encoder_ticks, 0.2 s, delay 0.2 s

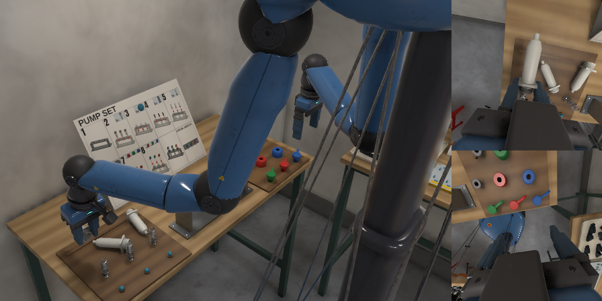R joints 31 -15 122 0 -107 -31, 300 -350 981, 0 0 -100, 0 -100 0, 94. L joints 25 8 84 5 -83 -27, 488 384 912, 17 -1 -98, -4 -100 0, 33. Torso joints 845. Base. Camera -291 771 1710, 53 -64 -55, -76 -65 2
2405,1879,3431,2048,834,1691,94,2330,2139,3009,2099,1098,1740,33,845,0,0,2048

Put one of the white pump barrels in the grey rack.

2405,1879,3431,2048,834,1691,94,2329,2138,3016,2099,1091,1741,27,845,0,0,2048
